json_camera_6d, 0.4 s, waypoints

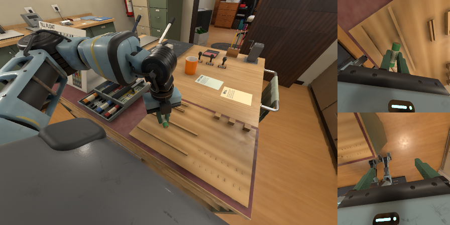R 350 142 73, 0 66 75, 85 39 -35, 110. L -20 24 427, 0 66 75, 95 -25 21, 18. Base. Head 32 49. Camera 405, 0 -66 -75
{"right": {"position": [0.350, 0.142, 0.073], "rotation": [0.524, -0.640, 0.562, 0.852, 0.394, -0.345], "gripper": 0.110}, "left": {"position": [-0.020, 0.024, 0.427], "rotation": [-0.326, -0.712, 0.622, 0.945, -0.246, 0.213], "gripper": 0.018}, "base": [0.000, 0.000, 0.000], "head": [0.551, 0.850]}

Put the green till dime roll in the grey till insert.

{"right": {"position": [0.350, 0.141, 0.072], "rotation": [0.524, -0.641, 0.561, 0.852, 0.394, -0.346], "gripper": 0.110}, "left": {"position": [-0.166, -0.022, 0.468], "rotation": [0.064, -0.749, 0.660, 0.998, 0.046, -0.044], "gripper": 0.000}, "base": [0.000, 0.000, 0.000], "head": [0.549, 0.850]}
